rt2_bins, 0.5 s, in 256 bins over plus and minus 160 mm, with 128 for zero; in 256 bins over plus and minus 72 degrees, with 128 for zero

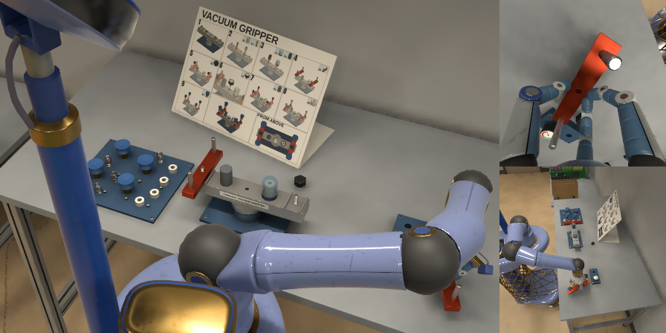R 291 -445 48, 0 0 -100, -8 100 0, 21, tips 0 -28 147, 8 12 141, -6 12 141. Base. Camera -602 -137 1145, 73 9 -68, 13 -99 1

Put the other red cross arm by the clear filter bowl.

0 128 129 143 128 128 128 243 128 128 128 128 128 128 128 128 128 128 128 128
